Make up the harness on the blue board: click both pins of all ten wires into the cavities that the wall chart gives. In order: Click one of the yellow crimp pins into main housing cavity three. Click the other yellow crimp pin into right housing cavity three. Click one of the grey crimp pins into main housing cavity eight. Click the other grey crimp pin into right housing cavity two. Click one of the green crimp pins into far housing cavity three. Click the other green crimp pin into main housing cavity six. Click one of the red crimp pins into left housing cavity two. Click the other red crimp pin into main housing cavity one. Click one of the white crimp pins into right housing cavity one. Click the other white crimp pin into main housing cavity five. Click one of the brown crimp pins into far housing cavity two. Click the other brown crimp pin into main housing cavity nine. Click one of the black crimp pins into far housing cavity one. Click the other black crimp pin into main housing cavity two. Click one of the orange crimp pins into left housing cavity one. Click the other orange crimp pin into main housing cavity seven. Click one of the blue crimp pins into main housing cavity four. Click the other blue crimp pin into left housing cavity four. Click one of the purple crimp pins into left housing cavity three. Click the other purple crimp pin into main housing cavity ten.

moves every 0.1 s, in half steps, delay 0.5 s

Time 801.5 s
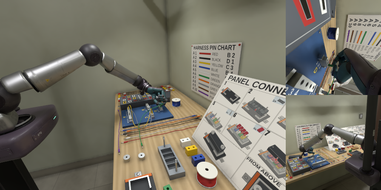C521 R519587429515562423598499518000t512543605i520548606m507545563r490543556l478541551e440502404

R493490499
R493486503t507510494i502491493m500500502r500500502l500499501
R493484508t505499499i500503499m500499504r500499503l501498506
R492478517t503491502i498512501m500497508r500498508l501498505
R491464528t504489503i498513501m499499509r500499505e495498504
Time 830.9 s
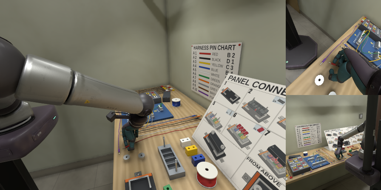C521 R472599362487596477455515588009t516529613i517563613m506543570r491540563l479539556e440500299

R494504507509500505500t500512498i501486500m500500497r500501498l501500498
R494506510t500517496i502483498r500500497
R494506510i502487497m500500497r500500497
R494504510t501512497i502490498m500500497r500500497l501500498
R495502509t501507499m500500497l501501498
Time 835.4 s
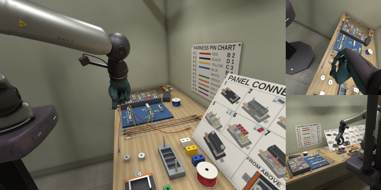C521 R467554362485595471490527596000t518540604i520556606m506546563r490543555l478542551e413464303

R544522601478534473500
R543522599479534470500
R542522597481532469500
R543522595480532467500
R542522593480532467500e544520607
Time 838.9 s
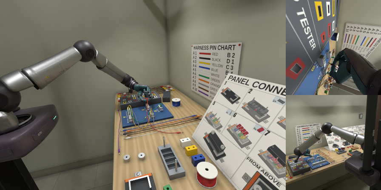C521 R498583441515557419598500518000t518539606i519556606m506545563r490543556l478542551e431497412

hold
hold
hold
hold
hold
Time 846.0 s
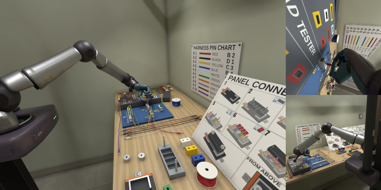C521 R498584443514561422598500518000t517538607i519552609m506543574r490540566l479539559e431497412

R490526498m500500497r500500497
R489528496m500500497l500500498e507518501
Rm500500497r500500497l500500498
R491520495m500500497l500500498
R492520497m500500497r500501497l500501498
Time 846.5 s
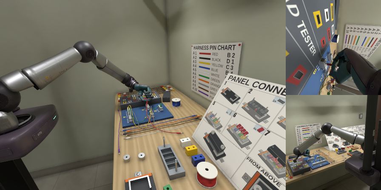C521 R498584443515561422598499518000t517540606i519551608m506544571r490540563l479539557e431498412

R493520499m500500497l500501498
R494520501t503515491i503485490m500501498
R496520500t502512494i502488493r499501499
R499520498t502511494i502489493m500501501r499501500l500500501
R499520498
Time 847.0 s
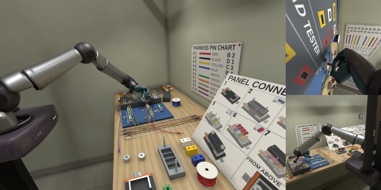C521 R498586443515562423598499518000t517540605i519551607m507544567r490540559l479540553e431499412

R499520498t502512493i502488492r500501501
hold
Rt503513493i503487491
hold
Rt503514493i503486491
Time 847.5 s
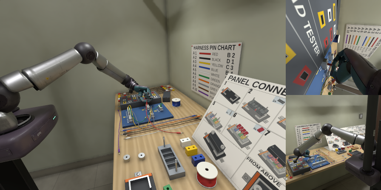C521 R498586443515562423598499518000t517540606i520551607m507545564r490542557l478541552e431500412

hold
Rt504515492i504485490m500500499r500500499l501500499
hold
Rt504515491i504484489
hold
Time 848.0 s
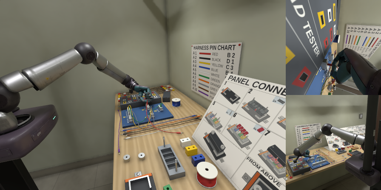C521 R498586443515562423598499518000t516541605i519551607m507545565r490542558l478541553e432500412

Rt504516490i504483488m500500499r500501499l500501499
R496514497
R496504497
R496498500t504514492i503486490m500500501l500500501
R495494503t502506496i501495495m500499505r500498503
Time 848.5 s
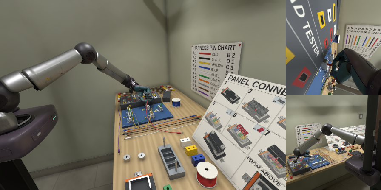C521 R498586444515562423598499518000t516541605i519551607m507545564r490542557l479541552e432500412

R494488510t501495501i499507499m500497506r500498507l501499504
R492480521t501491502i498511500m499499505r500498508l501498504
R490456531t502490503i499511501r500499506
R491426533t501494501m500500502r500499503l500499502
R497412517505506496500t500499500i500502501m500500502r500500502l500500502
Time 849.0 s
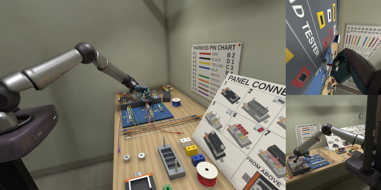C521 R498586444515562423598499518000t516541605i519550607m507545563r490543556l478542551e432499412

R506420488510520489500i500499500m500500502l500500502
R515442457516530482500m500501504
R524460438520536477500l500500502
R525474431522538476500e519476469
R525482426524538475500e522480467
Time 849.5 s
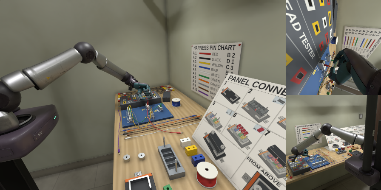C521 R497580448514561422598500518006t518532607i518562608m506543570r490540565l479540556e430498413

R527492425524538475500l500499501
R527498425523538474500
R527502425523536474500
R525504426523536474500
R525504426526536475500
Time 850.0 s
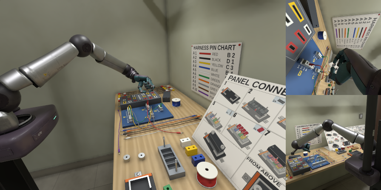C521 R500568441508568427599487499005t517532607i518561608m506544574r490540566l478540559e430491409

R525506426526536475500
R527504427526536475500
R526504428526536475500e520490464
R526504428526536475500e521490461
R524506429526536476500
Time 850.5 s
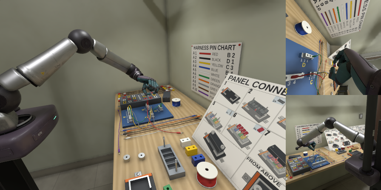C521 R506568427504579439591472470005t517533607i518561608m506544574r490540566l478539560e433487403

R524506429526536476500
R524504429526536476500
R525504431525538477500
R525506431525538479500
R526510433525538479500
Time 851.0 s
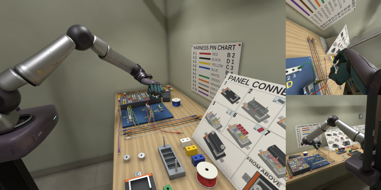C521 R511570413505588453574465442005t517533607i518561608m506544574r490540566l478539560e437484396

R524514433526538481500
R521522437526540481500
R520528440525540482500e526514461
R518538445525542484500
R515544453524542486500
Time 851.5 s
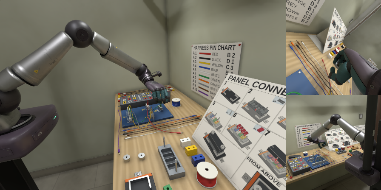C521 R517572399510594469549468419005t517533607i518561608m506544574r490540566l478539560e440482388

R513550458524542486500
R511552464523542487500
R511558464523542487500
R512562461520540491500
R511554466516532492500
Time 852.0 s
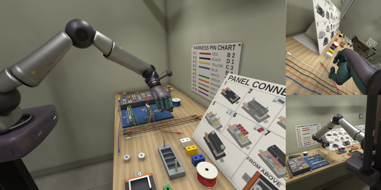C521 R522577387516597483520480404005t517533607i518561608m506544574r490540566l478539560e445483381

R507534477
hold
hold
hold
R513514498500506500500
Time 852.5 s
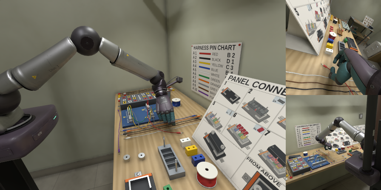C521 R525587381521598493492494400005t517533607i518561608m506544574r490540566l478539560e451490376

R523530498500512500500
R521540499
R513538498
R502530499
R499522498
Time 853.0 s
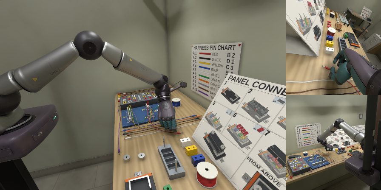C521 R526593377522597496481500402005t517533607i518561608m506544574r490540566l478539560e452493374

R499516498
R499512498
hold
hold
Rt500504501i500495501
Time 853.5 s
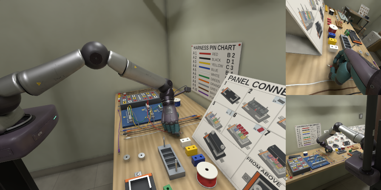C521 R530600377522597494476500403005t517533607i518561608m506544574r490540566l478539560e455503376

R499508498501500502500
Ri500495500
Ri500495500
Ri500495500
Rt500499500i500500501
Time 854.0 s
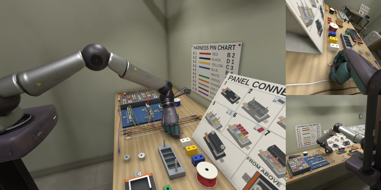C521 R530601378522597494476500403004t517533606i518561607m506544574r490540566l478539560e455504376

Rt501501498i501498498m500500499r500500499l501500499
Rm500500498r500500498l501500498
R496508497t500503499i500497499m500500497r500500497
Rt500503500l500501498
hold
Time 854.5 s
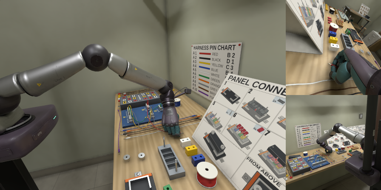C521 R530601378522597494476500403000t517537606i519555608m506544574r490540566l478539560e456504376

Rt501504499i501496499m500500498r500500498
hold
R496500500t501505498i501495498m500500498r500501498l500500499
R497492499e499496494
R497484499t500507498i500494498m500500499l500500498e500492491
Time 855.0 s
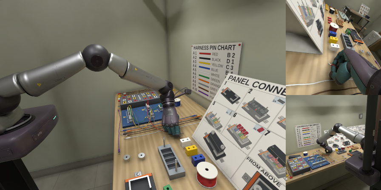C521 R530601377522597494476500403000t517537605i519554606m507544571r490540563l479539557e456505376

R496474497t500507497i501493497m500500499r500500499
R498466496t501508497i502492496m500500498
R498464496m500500497r500501497l500501498
R499474498m500500497l501501498
Rm500500497l501501498
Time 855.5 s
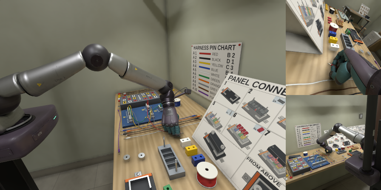C521 R530601378522597494476500403000t518537605i519554607m507544569r490541561l478540556e456504376

Rm500500497r499501498l500501498
hold
R497498499
hold
R496484500498494501500
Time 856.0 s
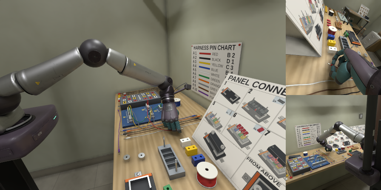C521 R530595377522597495476500403000t518537606i522553608m507544566r490542558l479541553e455500374

R491456504493484503500
R486432509486472504500
R485420511484464508500
R485422511480460509500
R485424511479460512500t502510495i499490494m500501499r500500499l500500499
R483424515477460513500t502512493i500489492e469448508
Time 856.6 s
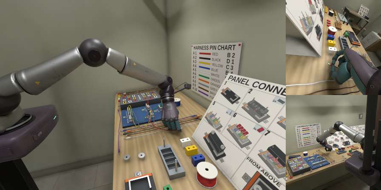C521 R530595378521598494476500403000t518537606i522553608m507544563r490543557l478542552e455500375

R478426519477460513500t502514492i500487491e470450507
R471434527476460516500t502512493i501489492
R462446536476460516500t502511494i502490493
R453462545475462518500t502512493i502489492
R446476550475462518500t502510495i502490494
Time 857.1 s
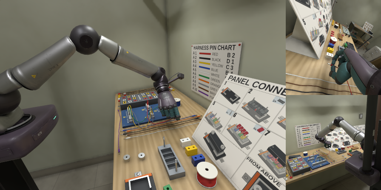C521 R527580380518598488501488401000t518537606i522553608m507544563r490543557l478542551e449487377

R443486553475464518500t501508496i500492495
R442492554476464520500
R441494557475464521500
R441496557475464521500
R442496559475466523500e479498530
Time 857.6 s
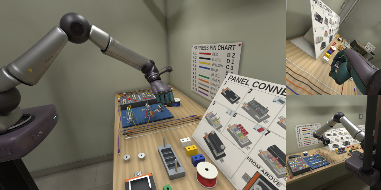C521 R521568386513596476531473409000t518537606i520553608m507545562r490543556l478542551e442477380

R442496559475466523500e480498527
R439496558474468524500e481500529
R440496560474466524500
R438496560474468524500
R440496560474468525500
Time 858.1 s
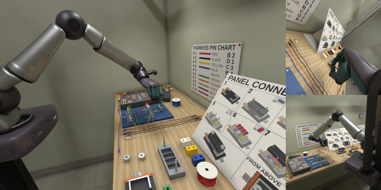C521 R509566397508592462557465426000t518537606i519553608m507545562r490543556l478542551e435474387

R438496560476468525500
R438496560476468525500
R438496560476468525500
R438496560474466525500
R438496560474466525500e482508526
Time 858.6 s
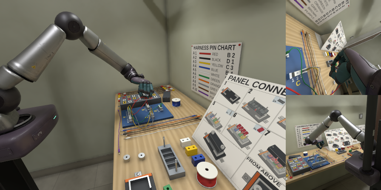C521 R498565408504585448577464447000t518537606i519553608m507545562r490543556l478542551e431473393

R436496561474466525500
R436504561477468526500
R439516558477468526500
R447536552478466524500
R459556539478464524500
